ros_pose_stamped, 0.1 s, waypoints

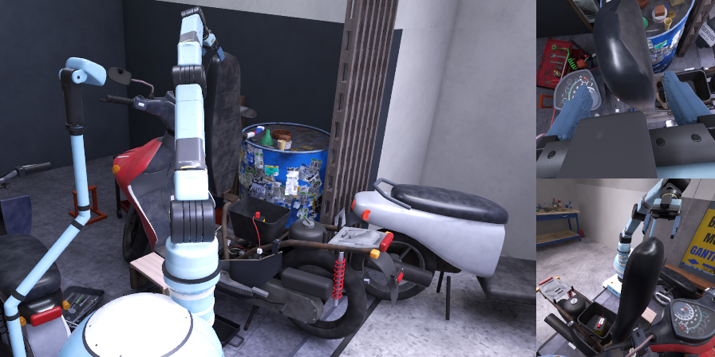R 798 630 1370, 67 20 -72, 19 -98 -10, 94. Camera -631 -955 1674, 70 59 -39, 66 -74 7
pose: {position: {x: 0.7978, y: 0.6299, z: 1.3699}, orientation: {x: -0.923, y: -0.070, z: -0.368, w: 0.082}}
gripper: {position: 0.0940}

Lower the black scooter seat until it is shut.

pose: {position: {x: 0.8143, y: 0.6344, z: 1.3533}, orientation: {x: -0.924, y: -0.066, z: -0.367, w: 0.086}}
